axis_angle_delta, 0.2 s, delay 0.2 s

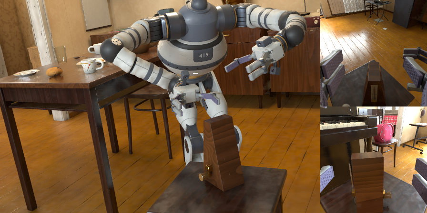R 546 -199 708, 99 2 -13, 2 -100 0, 120. L 624 -91 819, 20 -93 -30, -98 -21 0, 96. Camera 1646 -574 1063, -94 21 -28, 25 96 -13

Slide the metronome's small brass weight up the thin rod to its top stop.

right position: 0.0 -0.1 -4.6; rotation: 0.27 0.95 -0.17 0.3
left position: 0.0 0.0 -4.6; rotation: -0.64 0.75 -0.17 0.2
